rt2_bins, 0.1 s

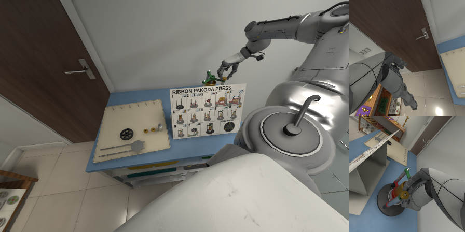R 476 -693 223, 2 -1 -100, 64 77 0, 22, tips 16 32 134, 26 72 136, 7 69 135, -11 43 71. L 583 312 465, 0 0 -100, -100 0 0, 104, tips 9 10 133, 25 -112 135, 7 -113 135, -11 -113 131. Base. Head -35 50. Camera 117 -46 642, 52 -36 -77, -57 -82 0

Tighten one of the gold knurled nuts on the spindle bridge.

0 129 129 128 129 128 113 239 127 131 127 128 126 128 128 125 128 128 128 127 129 128 128 128 128 128 0 128 128 128 128 128 128 128 128 128 128 128 128 128 128 128 128 128
